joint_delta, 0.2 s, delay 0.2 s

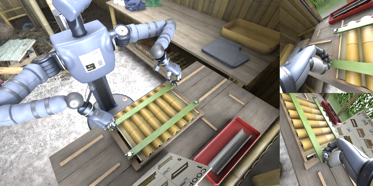R joints 101 50 -103 129 66 -55 49, 451 -93 878, 0 0 -100, 77 63 0, 9, tips 15 34 124, 24 57 125, 6 59 125, -10 43 56, -22 42 51. L joints 61 81 -60 138 51 -96 92, 414 359 877, 0 0 -100, -77 -63 0, 8, tips 16 -36 124, 25 -61 126, 6 -57 124, -10 -43 56, -21 -42 51. Torso joints 575. Base. Camera 840 -104 1552, -55 29 -79, 54 84 -7

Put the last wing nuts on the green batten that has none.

R498501499505495499504491t502510497i499495498m500495498r500500500l501499501 L500500500500501499500492t502490497i498507498m500502499r500500500l500500501 B500500500
